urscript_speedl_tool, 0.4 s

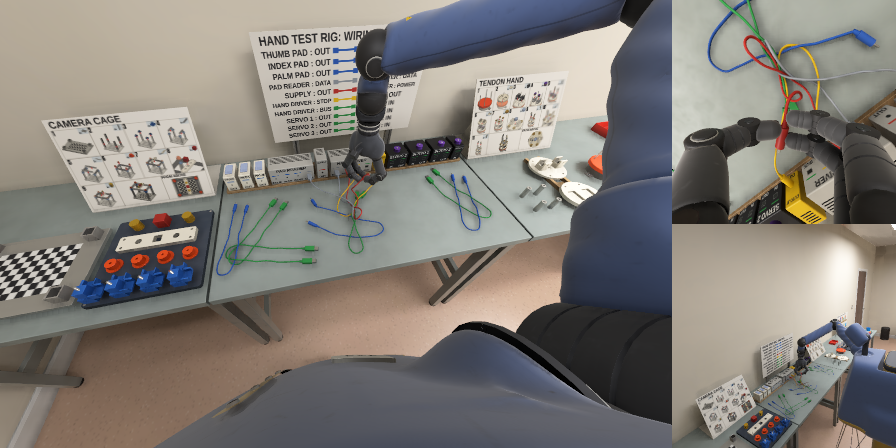R 92 515 590, 1 100 -1, -80 1 60, 4, tips 0 -15 158, 15 12 160, -15 12 160. Base. Head -12 52. Camera 610, 0 79 61, 100 0 0

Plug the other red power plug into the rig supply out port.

speedl(in_tool([0.047, 0.089, -0.007, 0.01, 0.00, -0.63]), a=5)
rq_move(255)
set_thumb([0.000, -0.002, 0.000])
set_index([0.000, 0.000, 0.000])
set_middle([0.000, -0.002, -0.001])
set_base([0.000, 0.000, 0.000])
set_head([0.00, 0.00])
